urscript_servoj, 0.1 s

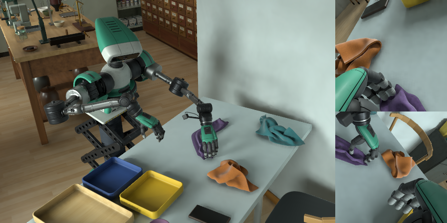R joints 122 75 -95 113 -91 63 -165, 543 -260 175, 0 0 -100, 91 42 0, 60, tips 15 9 124, 21 84 126, 4 84 125, -13 85 122, -27 87 109. L joints 85 4 -60 47 63 -61 -13, 699 -40 17, -3 3 -100, -68 74 4, 50, tips 15 -15 124, 21 -79 125, 4 -79 125, -12 -80 122, -28 -81 109. Torso joints 142. Base. Camera 1501 -1344 1075, -55 69 -47, 80 60 -6
servoj([2.1280, 1.3135, -1.6550, 1.9786, -1.5834, 1.0973, -2.8730]) # right
rq_move(96) # right
set_thumb([0.015, 0.009, 0.124]) # right
set_index([0.021, 0.084, 0.126]) # right
set_middle([0.004, 0.084, 0.125]) # right
set_ring([-0.013, 0.085, 0.122]) # right
set_little([-0.027, 0.087, 0.109]) # right
servoj([1.4820, 0.0622, -1.0431, 0.8162, 1.0960, -1.0711, -0.2256]) # left
rq_move(123) # left
set_thumb([0.015, -0.015, 0.124]) # left
set_index([0.021, -0.079, 0.125]) # left
set_middle([0.004, -0.079, 0.125]) # left
set_ring([-0.012, -0.080, 0.122]) # left
set_little([-0.028, -0.081, 0.109]) # left
set_torso([0.142])
set_base([0.000, 0.000, 0.0000])

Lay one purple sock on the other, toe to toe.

servoj([2.1285, 1.3115, -1.6546, 1.9760, -1.5825, 1.0981, -2.8736]) # right
set_thumb([0.015, 0.010, 0.124]) # right
set_index([0.021, 0.085, 0.126]) # right
set_middle([0.004, 0.085, 0.125]) # right
servoj([1.4807, 0.0573, -1.0448, 0.8021, 1.0972, -1.0725, -0.2304]) # left
rq_move(169) # left
set_thumb([0.016, -0.031, 0.122]) # left
set_index([0.021, -0.071, 0.124]) # left
set_middle([0.004, -0.075, 0.125]) # left
set_ring([-0.012, -0.073, 0.122]) # left
set_little([-0.028, -0.076, 0.109]) # left
set_base([0.000, 0.000, 0.0001])
